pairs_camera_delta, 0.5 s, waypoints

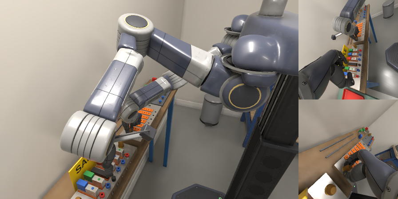R -91 143 800, -2 85 52, 5 -52 85, 14, tips 15 31 124, 24 59 125, 6 60 125, -10 43 56, -22 42 51. L -109 173 486, -2 85 53, 24 51 -82, 18, tips 17 -23 106, 17 -70 107, 6 -44 74, -10 -40 66, -21 -39 60. Base. Camera 581, 2 -85 -52

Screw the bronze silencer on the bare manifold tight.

R: position x=+0 y=-2 z=-3 rotation rx=+0.2 ry=-4.2 rz=-2.7 grip=+8 thumb thumb_x=+0 thumb_y=-5 thumb_z=-1 index index_x=+0 index_y=+4 index_z=-1 middle middle_x=+0 middle_y=+5 middle_z=-1 ring ring_x=+0 ring_y=+0 ring_z=+0 little little_x=+1 little_y=-1 little_z=+1 | L: position x=+0 y=+0 z=+0 rotation rx=-0.1 ry=+0.5 rz=+0.5 grip=+1 thumb thumb_x=+0 thumb_y=+1 thumb_z=+1 index index_x=+0 index_y=+0 index_z=+0 middle middle_x=+0 middle_y=+0 middle_z=+0 ring ring_x=+0 ring_y=+0 ring_z=-1 little little_x=+0 little_y=+0 little_z=+0 | base forward=+0 left=+0 turn_left=+0.0
